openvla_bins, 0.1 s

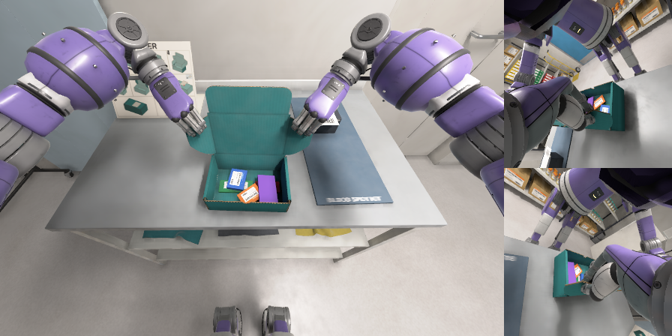R 143 -97 484, -28 46 84, -57 63 -53, 0, tips 15 36 123, 21 47 123, 5 51 125, -12 57 120. L -155 -99 485, 28 46 84, -55 -64 53, 0, tips 15 -38 123, 21 -49 125, 3 -51 124, -12 -54 120. Base. Head 0 54. Camera 1351, 0 -58 -81

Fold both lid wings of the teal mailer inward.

126 130 126 128 137 139 0 128 128 128 128 128 128 128 128 128 128 128 128 130 130 126 128 119 118 0 128 128 128 128 128 128 127 127 128 128 128 128 128 128 128 128 128
